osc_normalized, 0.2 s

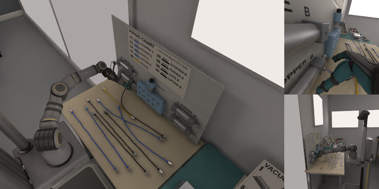R 639 162 88, 59 -3 -81, -7 -100 -1, 81, tips 13 -10 103, 18 89 104, 4 89 105. Base. Camera 106 -616 1058, 43 49 -75, 76 -65 1

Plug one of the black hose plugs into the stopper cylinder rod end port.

[0.000, 0.000, 0.000, 0.001, -0.038, 0.014, -0.93, -0.004, 0.064, 0.004, 0.002, -0.032, 0.005, -0.001, -0.040, 0.000, 0.000, 0.000, 0.000]
